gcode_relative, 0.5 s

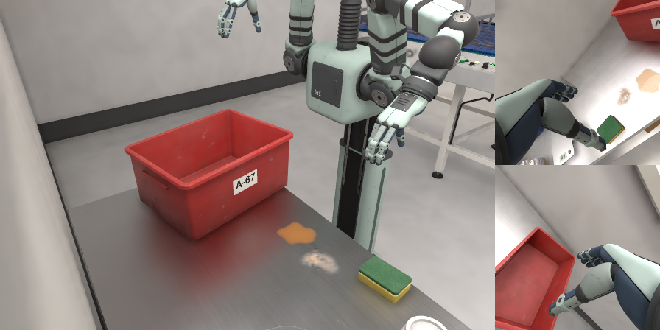R 467 35 468, 0 0 -100, 100 0 0, 81, tips 13 -10 103, 18 89 104, 3 89 105, -11 90 102. L 394 468 290, 0 -1 -100, -100 -5 0, 81, tips 13 10 103, 18 -89 104, 3 -89 105, -11 -90 102. Camera 979 896 651, -44 -74 -50, -85 53 -3

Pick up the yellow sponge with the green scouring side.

T1 G91 G1 X-0.7 Y-0.2 Z0.3
T2 G91 G1 X24.1 Y44.5 Z-99.5 A0.0 B0.3 C3.3 S80.6
